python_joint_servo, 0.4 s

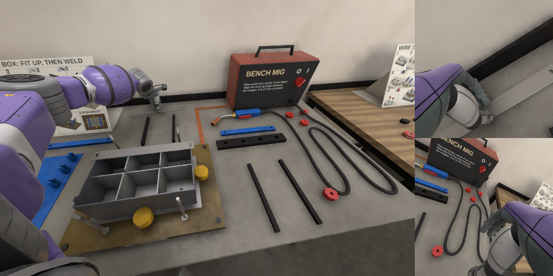R joints 108 67 -48 117 81 -88 30, 491 -250 255, 0 0 -100, 96 29 -1, 63, tips 15 7 124, 23 86 126, 6 86 125, -10 40 66. L joints 106 69 -90 66 61 -49 56, 574 581 14, 2 -2 -100, -71 -70 0, 14, tips 15 -35 124, 21 -63 125, 4 -66 125, -12 -58 122. Torso joints 374. Base. Camera 172 42 433, 60 36 -71, 52 -85 0
right.servo_j([1.887, 1.162, -0.830, 2.047, 1.409, -1.543, 0.517])
right.gripper.move(0.063)
right.move_thumb(0.015, 0.007, 0.124)
right.move_index(0.023, 0.086, 0.126)
right.move_middle(0.006, 0.086, 0.125)
right.move_ring(-0.010, 0.040, 0.066)
left.servo_j([1.848, 1.213, -1.572, 1.146, 1.068, -0.849, 0.973])
left.gripper.move(0.014)
left.move_thumb(0.015, -0.035, 0.124)
left.move_index(0.021, -0.063, 0.125)
left.move_middle(0.004, -0.066, 0.125)
left.move_ring(-0.012, -0.058, 0.122)
torso.move(0.374)
base.move(0.000, 0.000, 0.000)

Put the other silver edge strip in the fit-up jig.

right.servo_j([1.886, 1.164, -0.829, 2.048, 1.410, -1.542, 0.516])
left.servo_j([1.876, 1.230, -1.554, 1.173, 1.075, -0.892, 0.947])
left.gripper.move(0.000)
left.move_thumb(0.019, -0.066, 0.110)
left.move_index(0.020, -0.047, 0.119)
left.move_middle(0.004, -0.055, 0.121)
left.move_ring(-0.012, -0.059, 0.122)
